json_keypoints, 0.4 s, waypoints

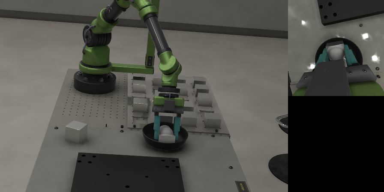R 479 254 38, 42 0 -91, 0 -100 0, 50. Camera 1815 90 733, -92 6 -39, 3 100 8
{"arm": {"points": [427.8, 254.2, 146.5, 478.6, 289.7, 37.8, 478.4, 219.3, 37.6]}}

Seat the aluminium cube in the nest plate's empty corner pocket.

{"arm": {"points": [427.4, 253.7, 145.7, 478.0, 296.0, 36.9, 477.8, 211.6, 36.8]}}
